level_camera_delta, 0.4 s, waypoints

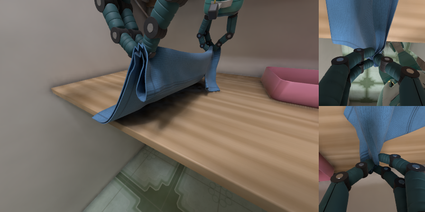R 185 9 419, 21 89 42, -84 -6 54, 0, tips 0 -4 145, 12 18 145, -12 7 148. L -22 -1 152, 0 100 0, 84 0 -54, 0, tips 0 11 145, 12 -3 146, -12 -3 146. Base. Head -3 30. Camera 949, 0 50 87, 100 0 0

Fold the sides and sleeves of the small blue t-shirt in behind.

R489481510505500497500t500509495i500501500m500489495 L497490499t500476487i500517490m500518490 B500500500
